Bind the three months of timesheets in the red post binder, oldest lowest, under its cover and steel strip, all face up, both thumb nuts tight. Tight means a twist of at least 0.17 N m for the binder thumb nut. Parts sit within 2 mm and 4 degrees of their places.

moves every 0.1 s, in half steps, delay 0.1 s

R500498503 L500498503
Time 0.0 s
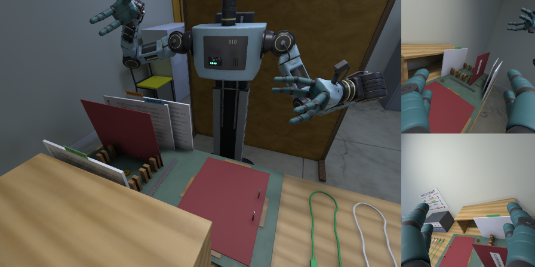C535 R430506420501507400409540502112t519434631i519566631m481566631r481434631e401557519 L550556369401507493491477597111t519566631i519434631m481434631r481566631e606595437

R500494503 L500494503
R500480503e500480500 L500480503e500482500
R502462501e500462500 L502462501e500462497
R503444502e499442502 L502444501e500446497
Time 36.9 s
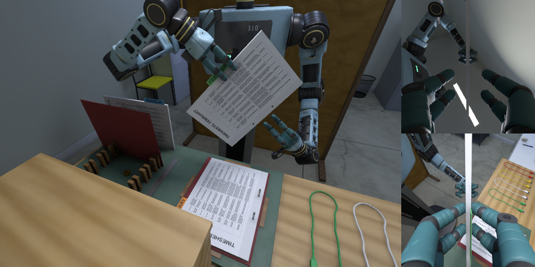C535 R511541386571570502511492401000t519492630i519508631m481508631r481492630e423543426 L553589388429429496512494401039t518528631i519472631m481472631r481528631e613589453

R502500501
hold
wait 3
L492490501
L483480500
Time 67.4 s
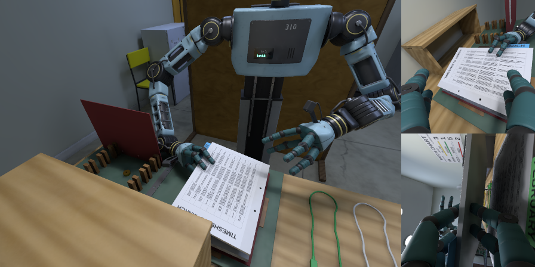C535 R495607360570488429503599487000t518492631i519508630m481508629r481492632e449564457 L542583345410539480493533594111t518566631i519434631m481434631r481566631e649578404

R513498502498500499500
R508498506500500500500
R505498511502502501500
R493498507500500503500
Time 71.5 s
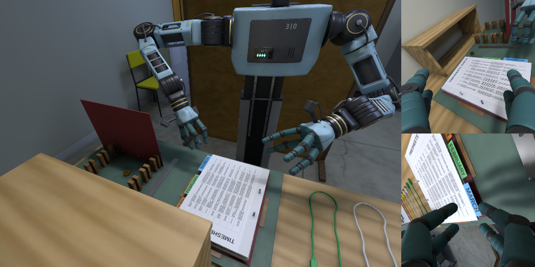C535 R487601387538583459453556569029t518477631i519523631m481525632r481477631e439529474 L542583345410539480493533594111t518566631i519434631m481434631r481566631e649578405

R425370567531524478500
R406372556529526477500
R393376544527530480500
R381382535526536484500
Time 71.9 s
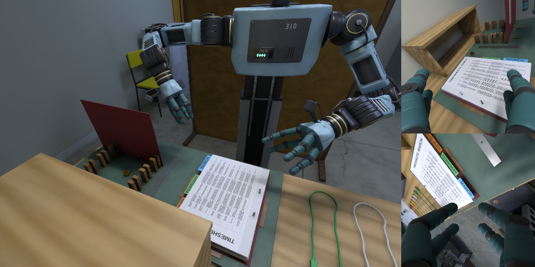C535 R475581398542584466471548583029t518477631i519523631m481524631r481477631e445531492 L542583345410539480493533594111t518566631i519434631m481434631r481566631e649578404

R373388527525540489500
R364396518524544490500
R355410510527546490500e480484463
R350424503528550488500e472484443
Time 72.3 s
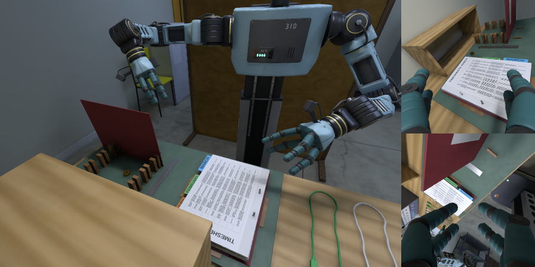C535 R453564402540586468494537593029t518477631i519523631m481524631r481477631e446530494 L542583345410539480493533594111t518566631i519434631m481434631r481566631e649578404

R343442496533550489500
R339460491537550490500
R342484487543548491500
R353504486545544493500
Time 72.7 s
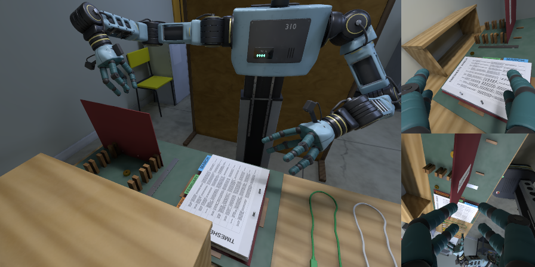C535 R427555401538589473523519595029t518477631i519523631m481524631r481477631e441527484 L542583345410539480493533594111t518566631i519434631m481434631r481566631e649578404

R385516489540534496500
R419518493532524501500
R455514497520514502500
R480506500
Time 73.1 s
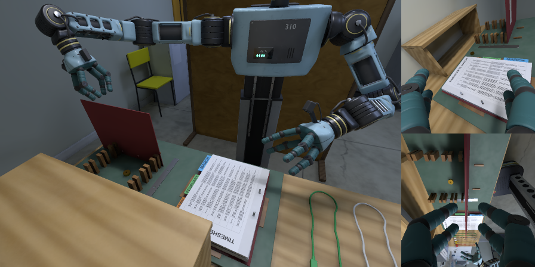C535 R408558400537592486541498591029t518477631i519523631m481524631r481477631e437524466 L542583345410539480493533594111t518566631i519434631m481434631r481566631e649578404

hold
hold
hold
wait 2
L492506519500502497500
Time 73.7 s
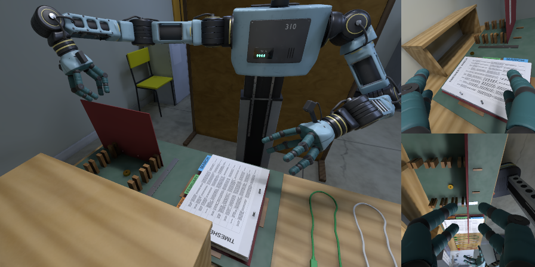C535 R407558400536593488542496590029t518477631i519523631m481524631r481477631e437523463 L542583345410539480493533594111t518566631i519434631m481434631r481566631e649578404

L481516540501504496500
L462532574500506493500e483520520
L447546602501510488500e476528530
L435556621501512488500
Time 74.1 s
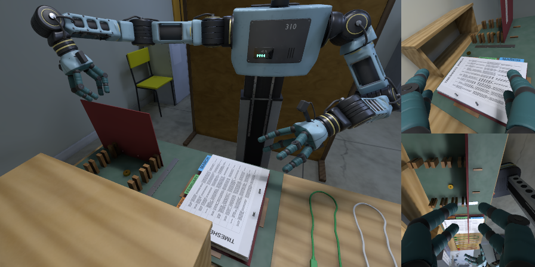C535 R407558400536593488542496591029t518477631i519523631m481524631r481477631e437523463 L539585350411541481495533594111t518566631i519434631m481434631r481566631e648579406

L432562633498512489500
L431566638497512490500
L434568640496512495500
L437570639495514497500e465534566
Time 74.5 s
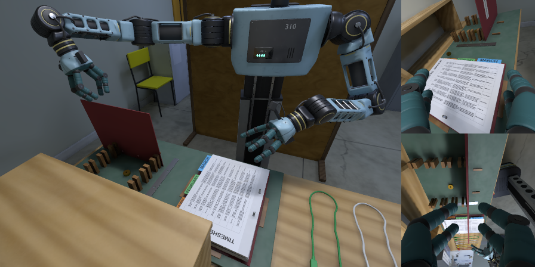C535 R407558400536593488542496591029t518477631i519523631m481524631r481477631e437523463 L528595371412546487503534594111t518566631i519434631m481434631r481566631e643585413

L440572639494514501500e466530572
L443578634493514503500e468526568
L445582625495514504500e470520559
L451582603499514504500e470516542
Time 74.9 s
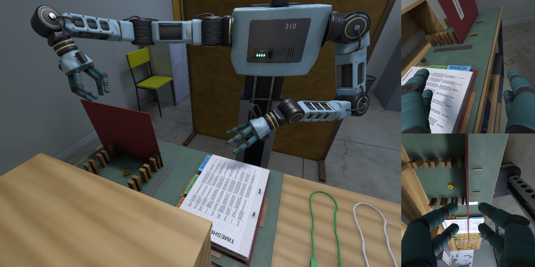C535 R407558400536593488542496591029t518477631i519523631m481524631r481477631e437523463 L518607393412546491510537593111t518566631i519434631m481434631r481566631e638590424

L458576576499512504500e469510522
L471560541e476506503
L481542513502504501500e480502490
L490522497
